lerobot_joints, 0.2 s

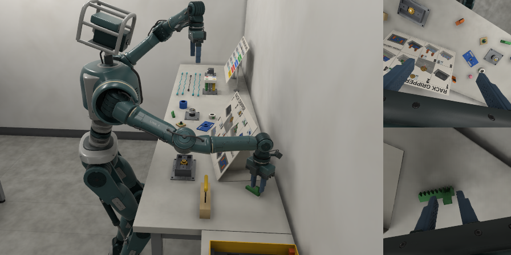R joints 65 33 -39 35 -131 92 144, 593 -443 40, 0 0 -100, 48 -88 -1, 34. L joints 127 6 -82 64 -60 115 -113, 417 4 469, 0 0 -100, 0 100 0, 110. Torso joints 425. Base. Camera 107 -1448 851, 18 87 -45, 98 -19 2
{"right_j1.pos": 64.9, "right_j2.pos": 33.1, "right_j3.pos": -39.4, "right_j4.pos": 35.5, "right_j5.pos": -130.8, "right_j6.pos": 92.1, "right_j7.pos": 143.6, "right_grip.pos": 31, "left_j1.pos": 127.1, "left_j2.pos": 6.3, "left_j3.pos": -82.0, "left_j4.pos": 63.5, "left_j5.pos": -59.6, "left_j6.pos": 115.1, "left_j7.pos": -113.0, "left_grip.pos": 100, "t1.pos": 425.5, "forward.pos": 0.0, "left.pos": 0.0, "turn_left.pos": 0.0}

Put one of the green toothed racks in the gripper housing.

{"right_j1.pos": 64.7, "right_j2.pos": 32.9, "right_j3.pos": -39.4, "right_j4.pos": 35.0, "right_j5.pos": -130.8, "right_j6.pos": 91.5, "right_j7.pos": 143.5, "right_grip.pos": 0, "left_j1.pos": 127.1, "left_j2.pos": 6.3, "left_j3.pos": -82.0, "left_j4.pos": 63.6, "left_j5.pos": -59.6, "left_j6.pos": 115.1, "left_j7.pos": -113.0, "left_grip.pos": 100, "t1.pos": 425.5, "forward.pos": 0.0, "left.pos": 0.1, "turn_left.pos": 0.0}
